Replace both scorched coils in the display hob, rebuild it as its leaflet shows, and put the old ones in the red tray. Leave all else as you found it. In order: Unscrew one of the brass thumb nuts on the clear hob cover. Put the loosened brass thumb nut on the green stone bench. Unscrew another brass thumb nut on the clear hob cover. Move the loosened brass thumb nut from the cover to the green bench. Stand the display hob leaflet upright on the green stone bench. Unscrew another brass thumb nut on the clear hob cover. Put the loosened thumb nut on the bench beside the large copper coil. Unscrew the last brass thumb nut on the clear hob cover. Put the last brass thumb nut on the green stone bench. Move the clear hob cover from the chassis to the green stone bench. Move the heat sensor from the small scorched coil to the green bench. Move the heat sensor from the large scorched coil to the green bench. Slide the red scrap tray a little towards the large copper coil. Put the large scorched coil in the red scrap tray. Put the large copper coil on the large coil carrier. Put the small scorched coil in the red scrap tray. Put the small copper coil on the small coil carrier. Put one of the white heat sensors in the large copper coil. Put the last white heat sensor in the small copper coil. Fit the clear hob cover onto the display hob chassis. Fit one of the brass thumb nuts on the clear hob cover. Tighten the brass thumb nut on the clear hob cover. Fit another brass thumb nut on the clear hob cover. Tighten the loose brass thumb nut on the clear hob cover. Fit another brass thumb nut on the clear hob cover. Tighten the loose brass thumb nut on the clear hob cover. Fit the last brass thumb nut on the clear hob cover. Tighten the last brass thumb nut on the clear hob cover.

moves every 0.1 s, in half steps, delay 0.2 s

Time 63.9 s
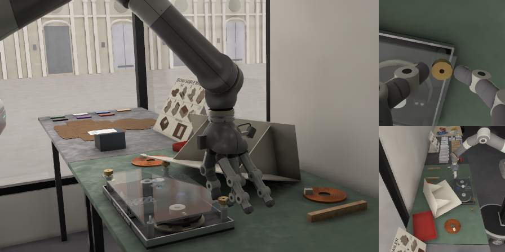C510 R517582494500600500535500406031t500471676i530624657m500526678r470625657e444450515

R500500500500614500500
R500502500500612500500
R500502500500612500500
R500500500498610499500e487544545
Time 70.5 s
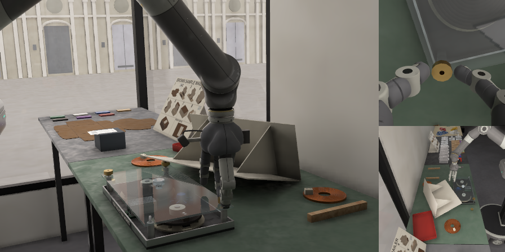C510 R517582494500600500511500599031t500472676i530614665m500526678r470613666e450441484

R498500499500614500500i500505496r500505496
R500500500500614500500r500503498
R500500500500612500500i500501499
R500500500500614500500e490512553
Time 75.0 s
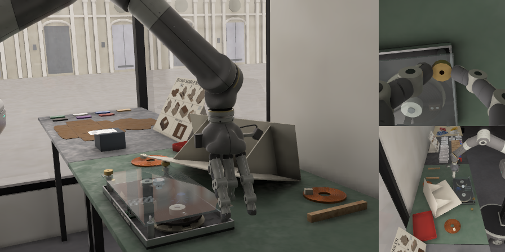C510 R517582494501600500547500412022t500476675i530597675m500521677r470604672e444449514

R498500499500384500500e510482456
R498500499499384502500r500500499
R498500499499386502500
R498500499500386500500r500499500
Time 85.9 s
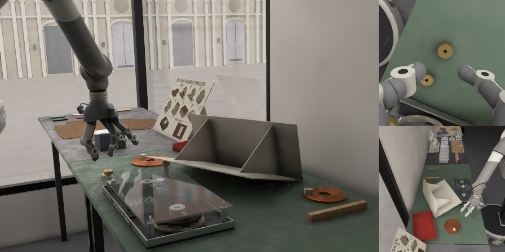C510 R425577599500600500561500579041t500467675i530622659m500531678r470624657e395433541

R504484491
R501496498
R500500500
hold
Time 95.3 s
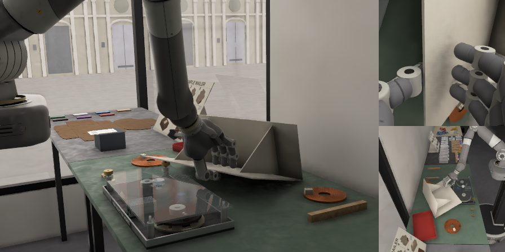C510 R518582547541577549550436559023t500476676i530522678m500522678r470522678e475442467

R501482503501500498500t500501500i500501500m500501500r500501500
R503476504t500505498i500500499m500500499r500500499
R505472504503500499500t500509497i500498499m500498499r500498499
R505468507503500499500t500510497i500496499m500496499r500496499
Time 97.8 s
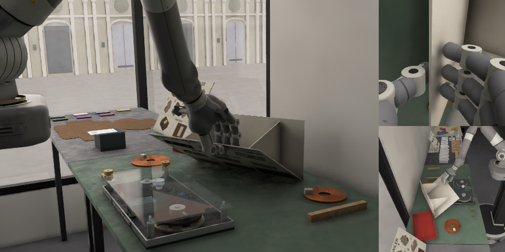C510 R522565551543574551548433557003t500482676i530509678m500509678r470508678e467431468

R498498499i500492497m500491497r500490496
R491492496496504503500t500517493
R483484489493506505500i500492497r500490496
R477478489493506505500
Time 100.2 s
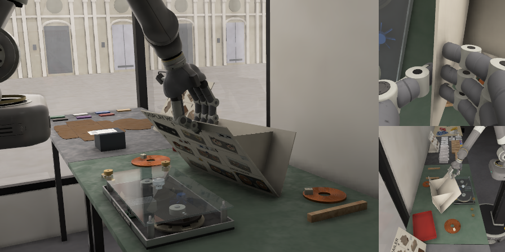C510 R504547540530593522574462555000t500485675i530508677m500507677r470507677e430406494

R486478480491510513500
R487478476488510514500
R487478476488510516500
R487476476489512517500
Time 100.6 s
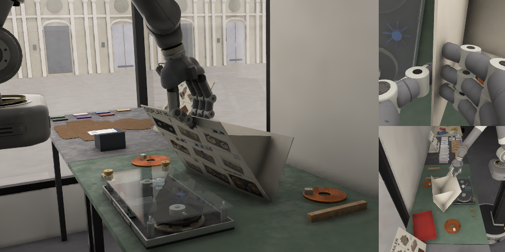C510 R501543535524596515581472552000t500485675i530507677m500507677r470507677e424404496

R488478474489512517500
R491480473489512517500
R491484473489510517500
R494486475489510517500
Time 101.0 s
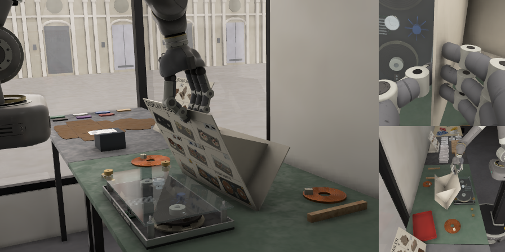C510 R498538529513599507588486546000t500485675i530507677m500507677r470507677e422404495

R495488478493508514500
R497494488496504509500
hold
hold
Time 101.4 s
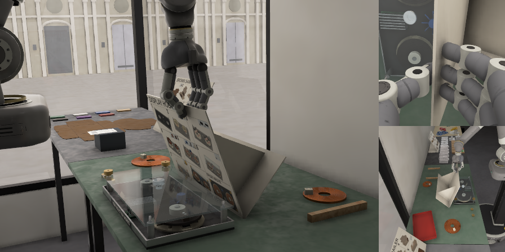C510 R497535525503600502591496541000t500485675i530507677m500507677r470507677e423404495

R500500500500500500500t500513494i500493497m500493497r500493497
Rt500504498i500498499m500498499r500498499
Rt500499500i500501500m500501500r500501500
Rt500498500i500502500m500502500r500502500
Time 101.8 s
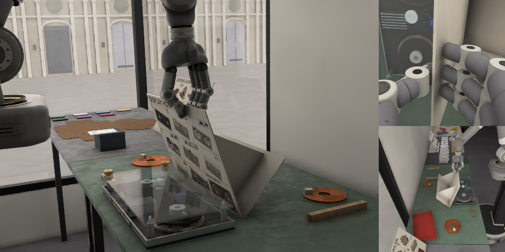C510 R497535525503600502591496541000t500484675i530508677m500508677r470507677e423404495

Rt500497500i500503500m500503500r500503500
Ri500504500m500504500r500503500
Rt500498500i500503500m500503500
Rt500499500i500505500m500505500r500505500
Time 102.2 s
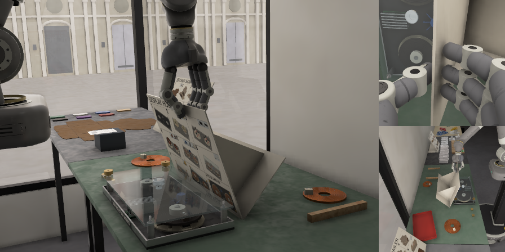C510 R497535525503600501591497541006t500481675i530511677m500511677r470510677e423404495

R502500501t500501500r500505500
R513496506499502502500t500501500i500504501m500504501r500504501
R523492511498502504500i500502501e517510520
R534492517497502505500
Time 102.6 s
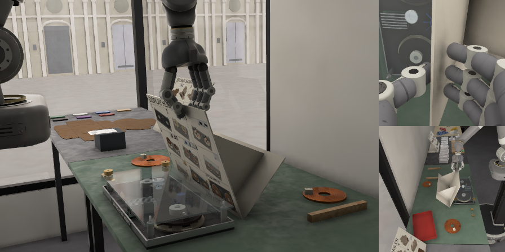C510 R498535525503600501591497541011t500481675i530515677m500515677r470515677e424404496

R537492520497502505500r500501500
R540492518497502505500
R540492518498502504500
R540496518498500504500
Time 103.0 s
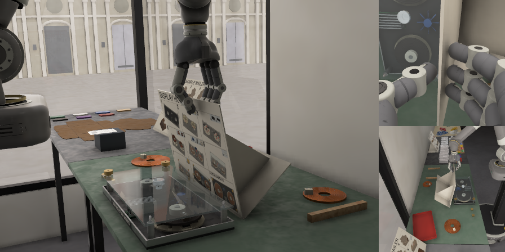C510 R506533529498600499592502539012t500481675i530516678m500516678r470517678e431408501

R540498518498500504500
R540498518498500504500
R540498518499500506500
R540502518
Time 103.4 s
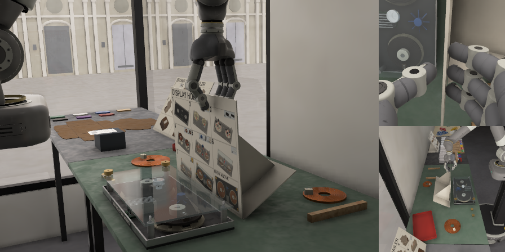C510 R515532533495600497592505539012t500481675i530516678m500517678r470517678e439413506

R540504518498500504500
R539504517498500504500
R539506517498500504500
R541508516498500504500
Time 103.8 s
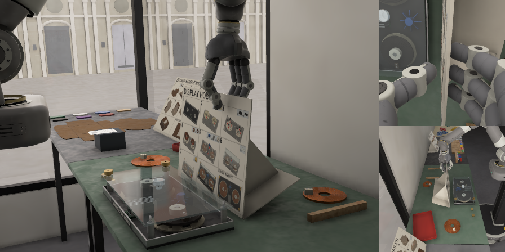C510 R525533538491599496592510539012t500481675i530516678m500517678r470517678e447419509

R541508516498500504500
R539510517497500505500
R539512517
R539514517498500504500
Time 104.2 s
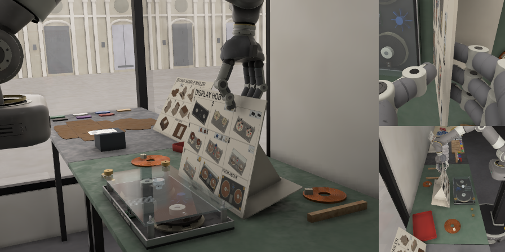C510 R534535541487599494591514539012t500481675i530516678m500517678r470517678e456428513

R537514516498500504500
R533514514498500504500
R530514512
R526512511499500502500
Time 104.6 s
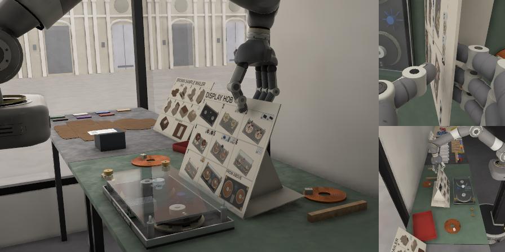C510 R541538544484598493591518539012t500481675i530516678m500517678r470517678e464438517

R522510509501500503500
R519510507499500502500
R514508507499500502500
hold
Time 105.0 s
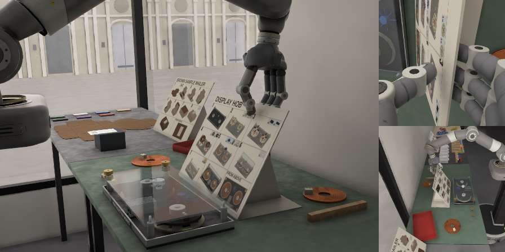C510 R546540546482598492590520538012t500481675i530517678m500517678r470517678e469446518

hold
hold
Rt500495501i500505500m500505500r500504500
Rt500488501i500512500m500512500r500511500
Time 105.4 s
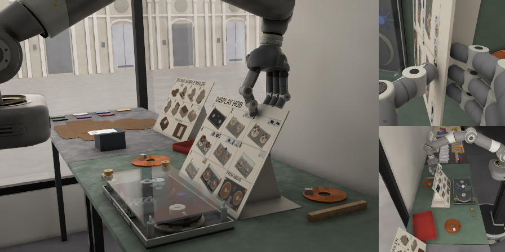C510 R547541547482598492590520538012t500481675i530517678m500517678r470517678e470448519

Rt500489500r500511500
hold
hold
hold
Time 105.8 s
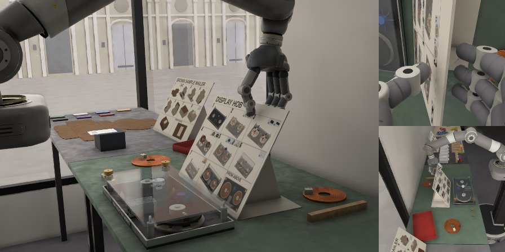C510 R547541547482598492590520538033t500471676i530528678m500528678r470528678e470448519

R500498500
R503486499502500496500
R504470500504500493500
R501458503504502491500
R496454503503504488500
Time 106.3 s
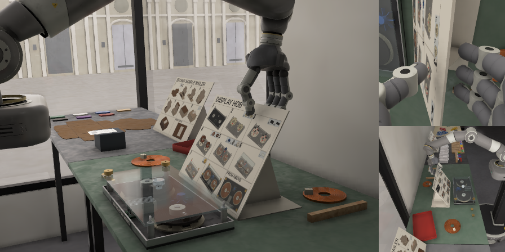C510 R548539547483598493590518539036t500470676i530529678m500529678r470529678e469445518

R487450500505508485500
R471448499505514485500
R462450497504516487500
R464458496504514487500
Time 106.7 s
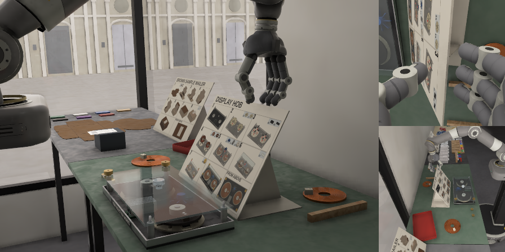C510 R545527547494600498594506533036t500470676i530529678m500529678r470529678e459432515

R479476498504510493500
R494492499
hold
hold
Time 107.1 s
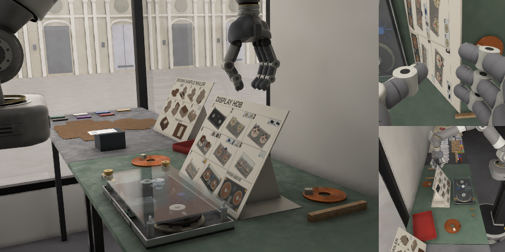C510 R539521547501600501597499526036t500470676i530529678m500529678r470529678e451423513

R500482500
R497464501498504499500
R485460508498524499500
R467468517500546500500
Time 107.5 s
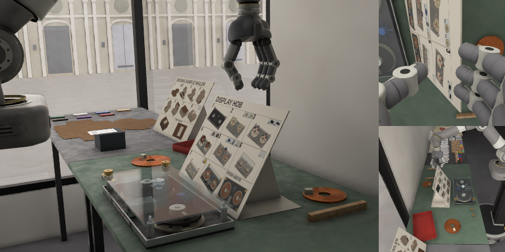C510 R540519547500600500597500525036t500470676i530529678m500529678r470529678e451423513

R454500526500564500500
R447532530500576500500
R446550529500582500500
R445550531500584500500
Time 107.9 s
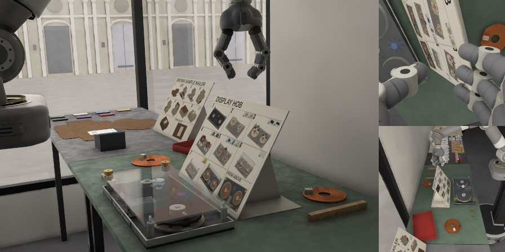C510 R532516551501600500599499486036t500470676i530529678m500529678r470529678e443419516

R440550531500586500500
R440552531500588500500
R442552532500586500500e462504541
R442552532500588500500
